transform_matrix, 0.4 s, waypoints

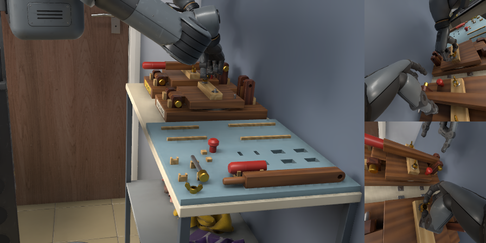R 570 42 897, -14 -12 -98, 78 60 -19, 7, tips 17 30 107, 25 64 110, 6 43 74, -13 40 66. L 652 234 978, 8 -19 -98, -38 90 -21, 56, tips 17 3 124, 28 -95 125, 6 -44 75, -13 -41 66. Base. Camera -91 -1167 1246, 41 85 -34, 91 -41 6
right matrix: -0.613 0.777 -0.142 0.570 0.790 0.601 -0.121 0.042 -0.009 -0.186 -0.982 0.897; gripper: 0.007; thumb: 0.017 0.030 0.107; index: 0.025 0.064 0.110; middle: 0.006 0.043 0.074; ring: -0.013 0.040 0.066
left matrix: -0.920 -0.384 0.078 0.652 -0.392 0.900 -0.194 0.234 0.004 -0.209 -0.978 0.978; gripper: 0.056; thumb: 0.017 0.003 0.124; index: 0.028 -0.095 0.125; middle: 0.006 -0.044 0.075; ring: -0.013 -0.041 0.066
base: 0.000 0.000 0.000

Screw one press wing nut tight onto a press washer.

right matrix: 0.210 0.963 -0.171 0.567 0.978 -0.209 0.025 0.041 -0.011 -0.172 -0.985 0.897; gripper: 0.006; thumb: 0.018 0.031 0.108; index: 0.025 0.063 0.109
left matrix: -0.920 -0.384 0.078 0.652 -0.391 0.900 -0.194 0.234 0.004 -0.209 -0.978 0.979; thumb: 0.017 0.002 0.124; index: 0.028 -0.096 0.125
